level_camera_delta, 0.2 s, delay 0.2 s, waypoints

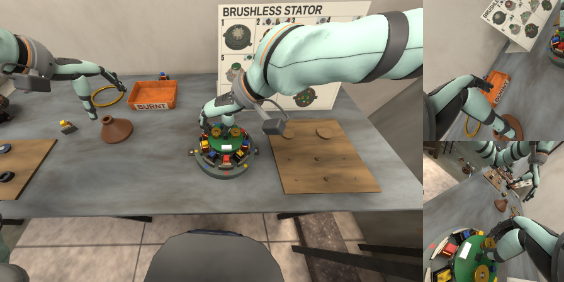R 9 281 210, 1 100 1, -97 1 25, 18, tips 14 25 104, 20 56 105, 5 56 105. L -247 227 262, 0 100 0, -31 0 -95, 81, tips 13 10 103, 18 -89 104, 3 -90 105. Base. Head 3 41. Camera 1231, -1 84 54, 100 2 0

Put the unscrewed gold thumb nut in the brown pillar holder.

R500500500499401501486t499515495i499494498m500493497 L499501500 B500500499 E500500
